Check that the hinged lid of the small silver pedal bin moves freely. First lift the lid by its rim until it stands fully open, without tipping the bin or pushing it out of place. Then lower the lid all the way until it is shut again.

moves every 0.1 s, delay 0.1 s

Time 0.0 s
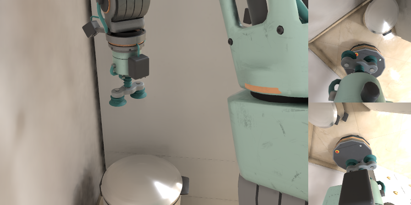C531 R566572432500600500578500562040e614468394 L490577382500600500578500562040e514471327

hold
R500501502501499501500
R499503505502497503500
R497506508503494506500
R496509510504492509500
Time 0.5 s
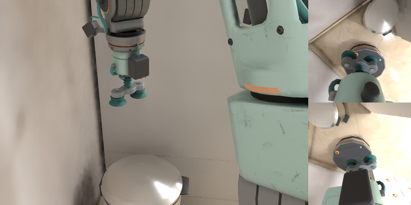C531 R566573433498600501577501564040e614468395 L490577382500600500578500562040e514472327

R496512511505491511500
R496516512506489512500
R495519510507489513500
R496522507506489514500
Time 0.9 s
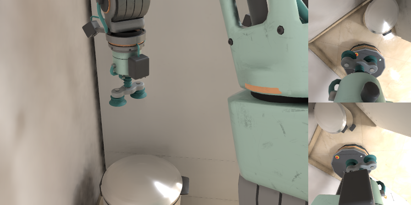C531 R564579439479598508564508576040e616469400 L490577382500600500578500562040e514472327

R497525505506489514500
R497528503506489515500
R496531500505489515500
R497534497505490515500
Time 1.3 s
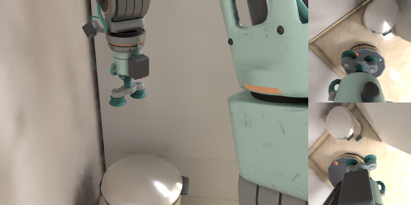C531 R562589441460591511551512585040e618474414 L490577382500600500578500562040e514472327

R497537495506491515500
R496540494505490515500
R496544492505490516500
R497548491505491516500
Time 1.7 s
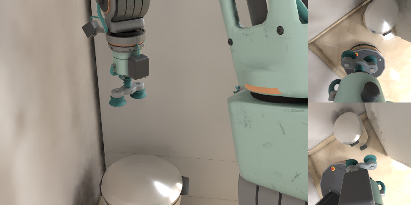C531 R560608438437577509531515594040e621491437 L490577381500600500578500562040e514471326

R497550489505492516500
R495551486505493516500
R495551485505494516500
R496551484505495515500
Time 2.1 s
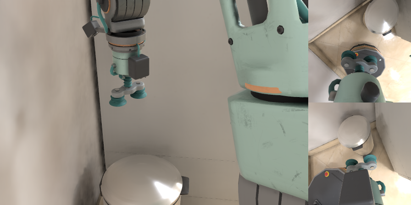C531 R559627434422562506519514597040e630530460 L490577382500600500578500562040e514471326

R495551484505496515500
R494551484505496515500
R492551486505497515500
R489551488505499515500
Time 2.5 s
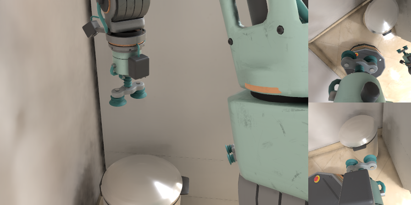C531 R556653427409542505509508599040e631570462 L490577382500600500578500562040e514471326

R486547490505500515500
R482542492505501514500e494563467
R482533495505502511500e500551469
R486523499504503508500e501537474
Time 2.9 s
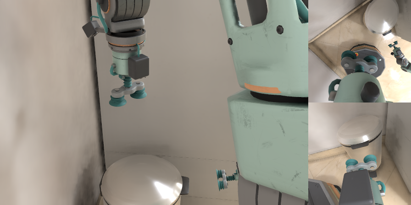C531 R549673423403522508508502600040e627600450 L490577382500600500578500562040e514471327

R490513501502502505500e501522483
hold
hold
hold
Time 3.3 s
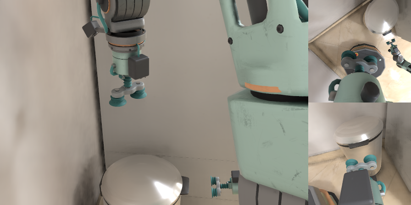C531 R546678423402516510511500599040e627610443 L490577382500600500578500562040e514471327

hold
R495506500501500501500
R490512500
R483516501500500503500
R476517502500501505500
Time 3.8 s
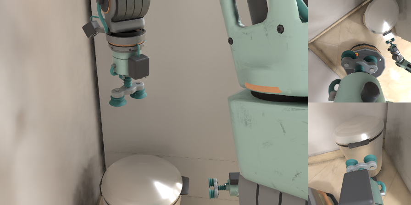C531 R544680424402515510510499599040e625612440 L490577382500600500578500562040e514471327

R472514503501501507500
R472509504501501507500
R476503503501500506500
R480498502500500505500
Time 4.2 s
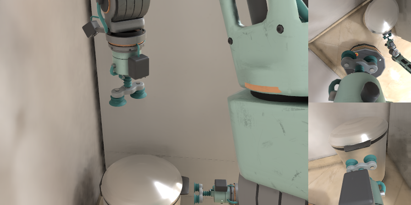C531 R533686425401505511511500599040e618622429 L490577382500600500578500562040e514471327

R487492501500501503500
R493486500
R496482500
R498479500
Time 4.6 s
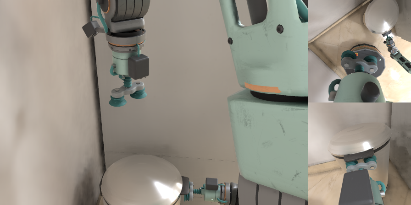C531 R527684426401500512512500599040e614623427 L490577382500600500578500562040e514471327

R497476501
R495472501
R492467501e500478522
R488463501e498476522
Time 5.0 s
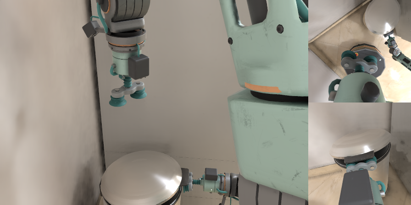C531 R525672426401500512512500599040e614615436 L490577382500600500578500562040e514471327

R481461501e492474520
R475460501e488474516
R471461500
R468464500
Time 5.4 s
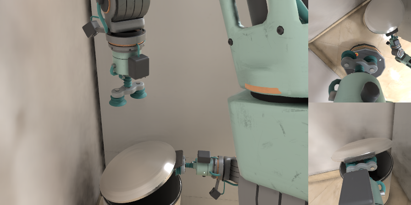C531 R517656426401500512512500599040e611604444 L490577382500600500578500562040e514471327

R466468499500500499500
R463471497
R461474496500499498500
R460476497
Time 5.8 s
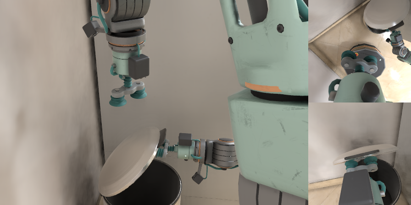C531 R503641426401501512512500599040e603594447 L490577382500600500578500562040e514471327

R460476498499500498500e478483498
R460478498499500497500e478485496
R458482500500500497500e476486493
R457486502500500497500e475490489
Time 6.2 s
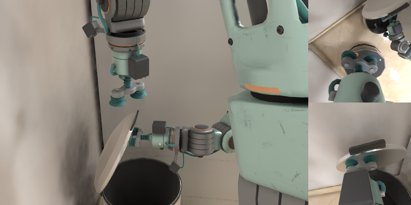C531 R485631425401504511511500599040e592587446 L490577382500600500578500562040e514472327

R459490503
R463493504
R468497503500500499500
R474500503
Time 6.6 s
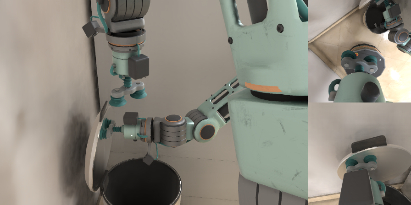C531 R467626426401506511511500599040e581584440 L490577382500600500578500562040e514471327

R482501502
R490501501
R496500500
R498500500
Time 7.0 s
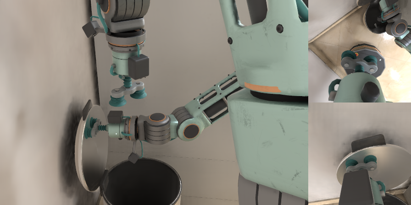C531 R458626427401506511511500599040e576585435 L490577382500600500578500562040e514471327

hold
hold
R500500500500500500460
hold
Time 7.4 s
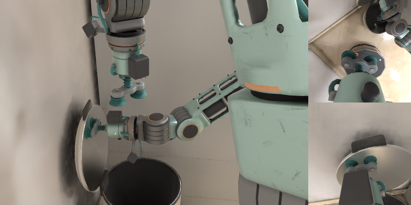C531 R458627427401507511511500599040e575585434 L490577382500600500578500562040e514471327

hold
hold
hold
hold
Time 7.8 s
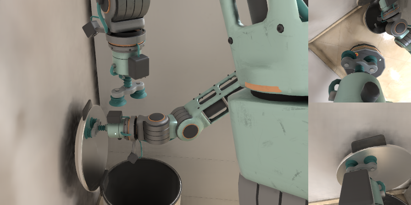C531 R458627427401507511511500599000e575585434 L490577382500600500578500562040e514471327

hold
hold
R500500500
R506500499500500503500
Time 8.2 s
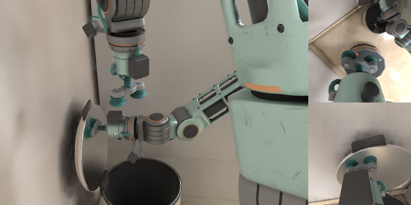C531 R458627427401507511511500599000e575585434 L490577382500600500578500562040e514471327

R513500498501500507500
R520500498501500511500
R525502498502500514500
R528504498502500516500
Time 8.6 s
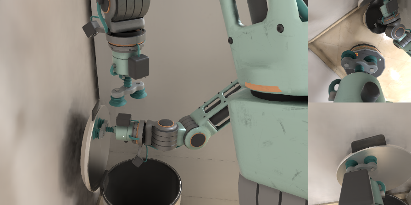C531 R464626426401494511511500599000e578589435 L490577382500600500578500562040e514471327

R530506498502500516500
R529508497502500516500
R527509497501500516500
R522509497501501513500
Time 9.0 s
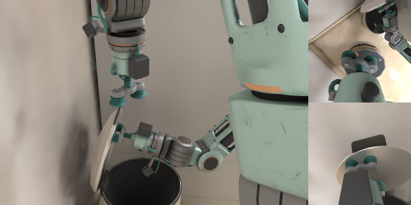C531 R475628425404473511511499599000e582600431 L490577381500600500578500562040e514471327

R516507498501501509500
R508505499500501505500
hold
hold
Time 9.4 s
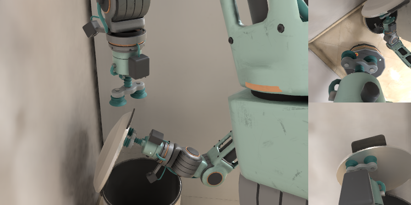C531 R483631424409459510511499599000e584609424 L490577382500600500578500562040e514471327

hold
R505504500500501500530
R512507499e510506504
R519510499e517508507
R524513499499500498500e522509509
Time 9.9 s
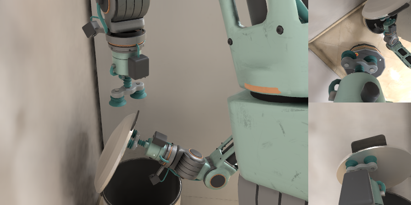C531 R486633423410459510511499599040e586610425 L490578382500600500578500562040e514472327

R528517500499500497500e528510510
R532521501500500496500e533513510
R536525502500500494500e539513510
R539528503499500493500e544513509
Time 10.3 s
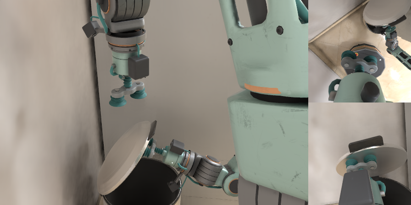C531 R499641424407464511512499599040e598615429 L490577382500600500578500562040e514472327

R539532504499500491500e542511507
R536534505499500490500e534506507
R532537504499499489500e526503504
R528540502499500489500
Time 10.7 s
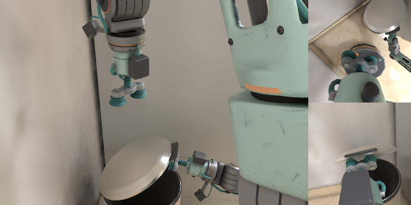C531 R515655425403477511512500599040e616619432 L490577382500600500578500562040e514472326

R522540501499500490500
R516538500498500490500
R511533500499500491500
R507528499499500493500
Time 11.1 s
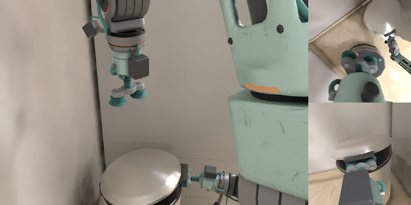C531 R524670426401491511512500599040e622621431 L490577382500600500578500562040e514471327

R504522499499500495500
R502520499500500496500
R502519499
R505516499
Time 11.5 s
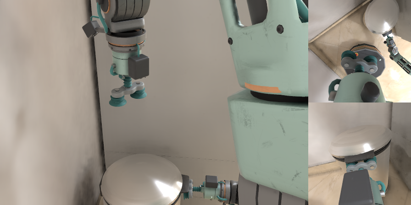C531 R526681425401499511511500599040e621624427 L490577382500600500578500562040e514471327

R514511498
R523506497
R534500496
R543494496e534493514
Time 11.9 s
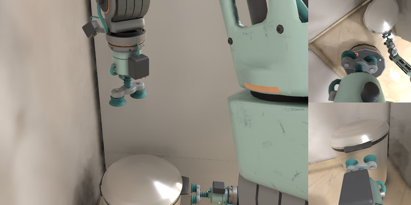C531 R534686424401500511511499599040e624627423 L490577382500600500578500562040e514471327

R546489495
R545485494e538488515
R536485495e535488511
R525487497e525491507
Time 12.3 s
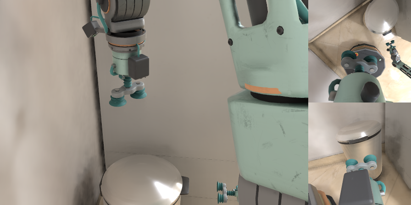C531 R553681422401501512512500599040e639623430 L490577382500600500578500562040e514472327

R513493498
hold
R500500500
hold
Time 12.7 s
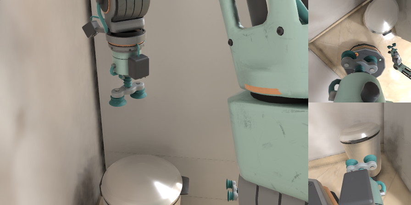C531 R558679421401500511511499599040e646620432 L490577382500600500578500562040e514472326

hold
hold
hold
hold
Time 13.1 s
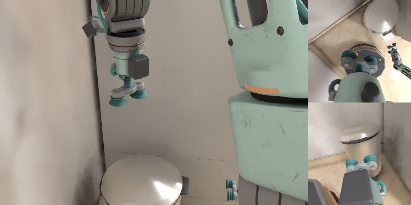C531 R558679421401500511511499599040e646620432 L490577382500600500578500562040e514472326

hold
hold
hold
hold
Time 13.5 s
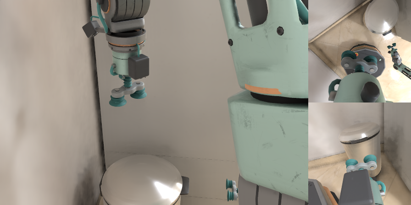C531 R558679421401500511511499599040e646620432 L490577382500600500578500562040e514472326

done
